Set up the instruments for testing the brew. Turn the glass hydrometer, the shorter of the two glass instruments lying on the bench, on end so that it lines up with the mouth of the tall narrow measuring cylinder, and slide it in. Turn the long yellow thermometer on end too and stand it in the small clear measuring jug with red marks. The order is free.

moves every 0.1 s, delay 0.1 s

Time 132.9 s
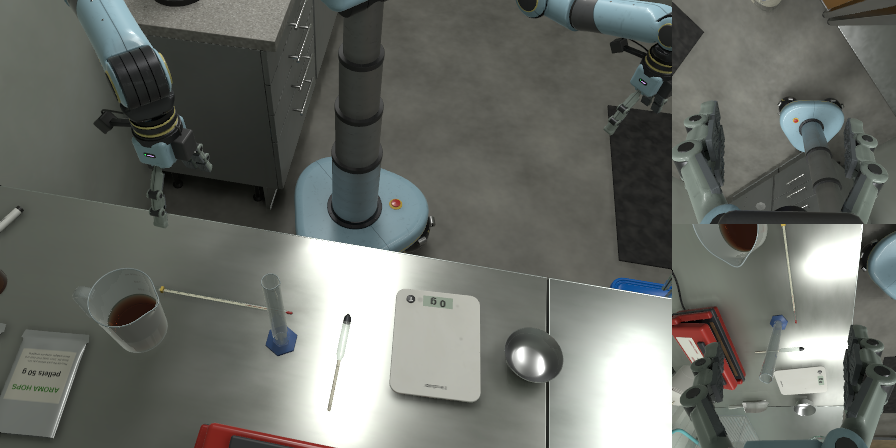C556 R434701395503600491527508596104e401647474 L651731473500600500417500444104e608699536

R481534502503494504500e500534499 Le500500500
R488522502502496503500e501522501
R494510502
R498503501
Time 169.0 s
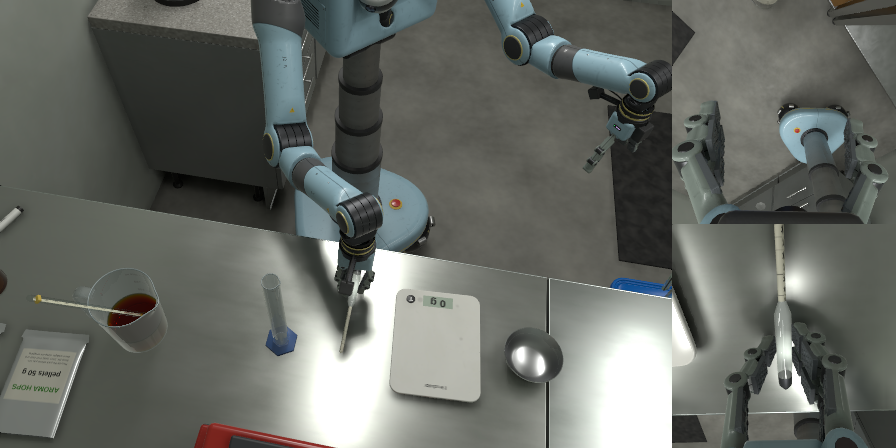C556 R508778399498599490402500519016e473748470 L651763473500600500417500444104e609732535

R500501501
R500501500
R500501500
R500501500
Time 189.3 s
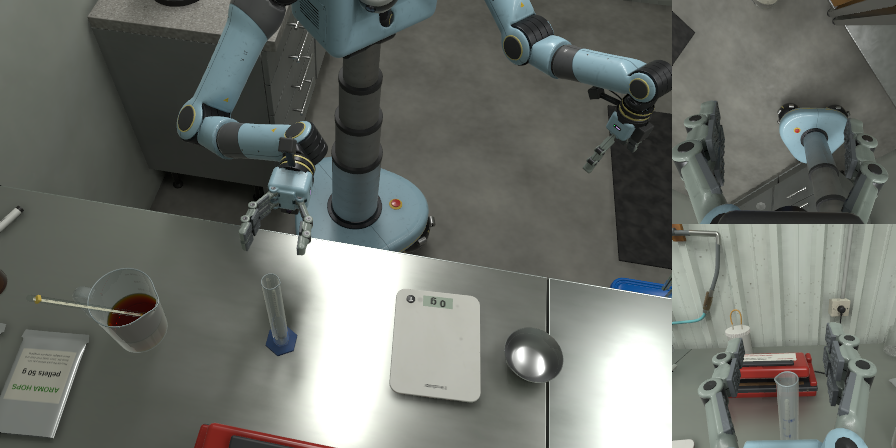C556 R475702381482493402402500518081e427741478 L651763473500600500417500444104e609732535

R504487523505500499514
R504489523506500499500
R504491523507500499511
R504493521506500499500
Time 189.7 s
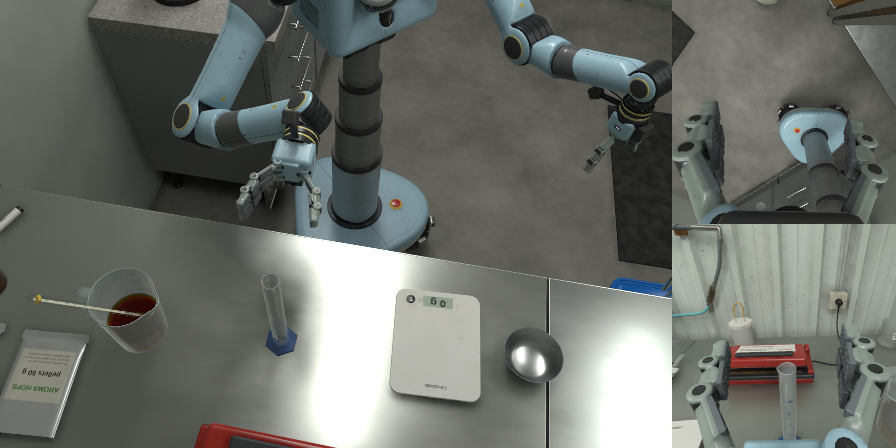C556 R476697390482501402402500518100e426739476 L651763473500600500417500444104e609732535

R503496519505500499504
R502499514504500499500
R501499510503501499500
R501499505502501499500
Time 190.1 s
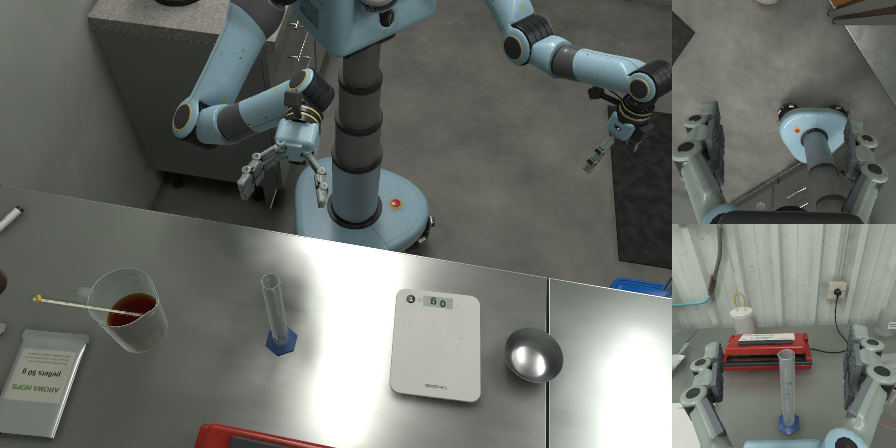C556 R477696396482507402402500518104e427739475 L651763473500600500417500444104e609732535

hold
hold
hold
hold
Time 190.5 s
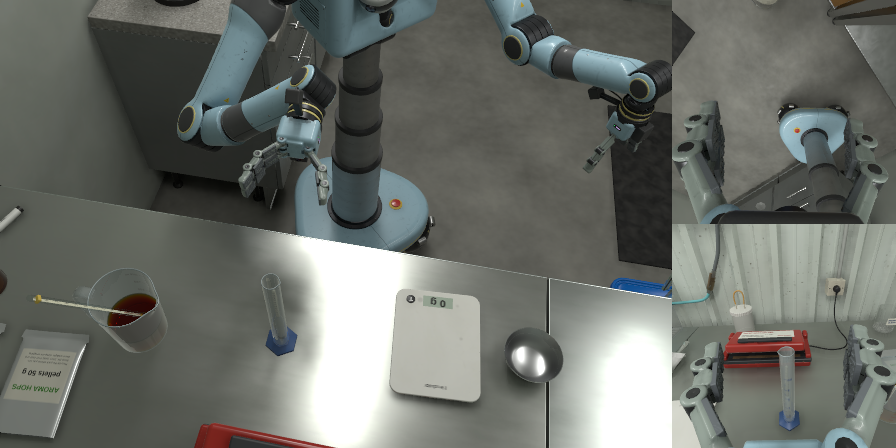C556 R477696396481508402402500519104e428740474 L651763473500600500417500444104e609732535

hold
hold
hold
hold
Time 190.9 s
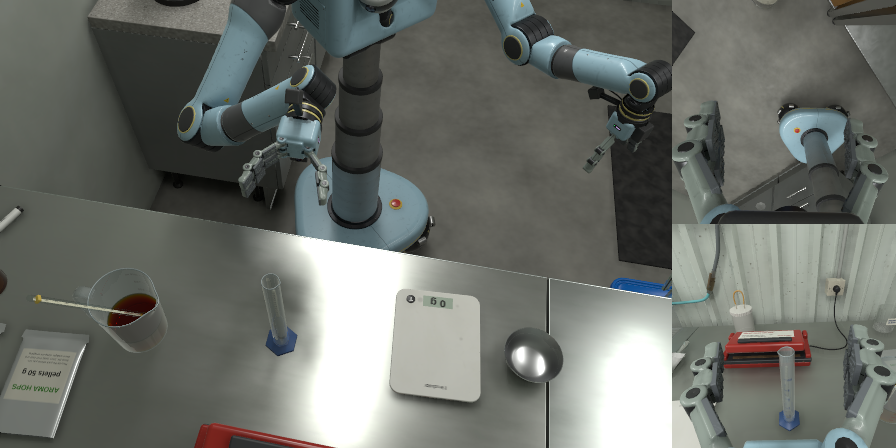C556 R477696396481508402402500519104e428740474 L651763473500600500417500444104e609732535

R500500501
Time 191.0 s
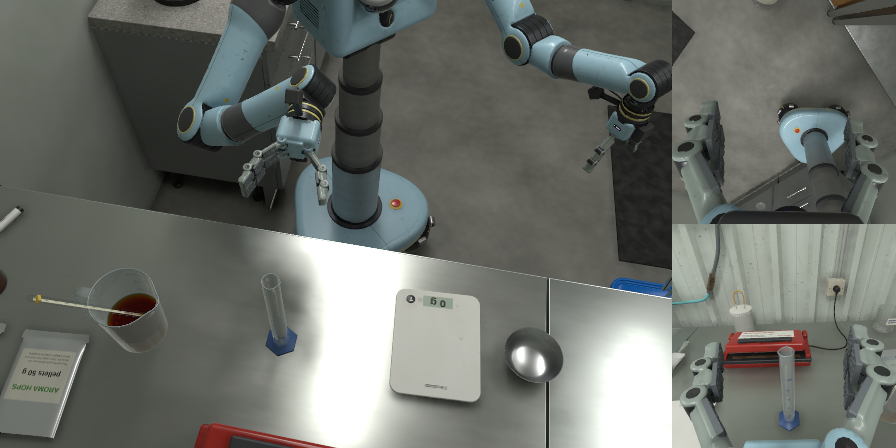C556 R477696396481508402402500519104e428740474 L651763473500600500417500444104e609732535

hold
hold
hold
hold
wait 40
done
